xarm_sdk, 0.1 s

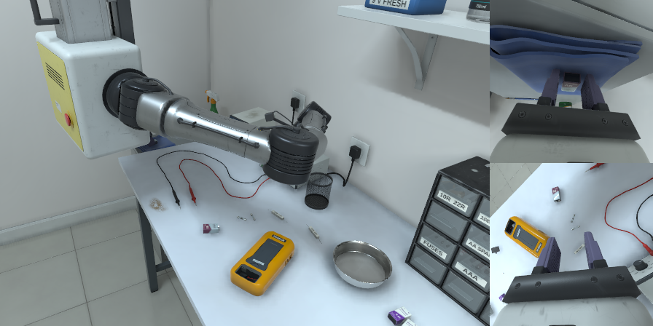R 374 -357 952, -58 26 -77, 54 83 -13, 42. L 386 564 639, 41 1 -91, 5 100 3, 39. Base. Camera -280 -998 1470, 56 66 -50, 78 -63 4
right.set_servo_cartesian([373.8, -357.4, 951.5, -170.6, -38.8, 141.0])
right.set_gripper_position(384)
left.set_servo_cartesian([385.7, 564.2, 639.4, 177.9, 24.2, 176.0])
left.set_gripper_position(350)
base.move(0.0, 0.0, 0.0)

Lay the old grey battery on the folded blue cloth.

right.set_servo_cartesian([373.8, -357.5, 951.6, -170.6, -38.7, 141.0])
left.set_servo_cartesian([385.7, 564.2, 639.6, 177.9, 24.2, 176.1])
base.move(0.0, -0.1, 0.0)
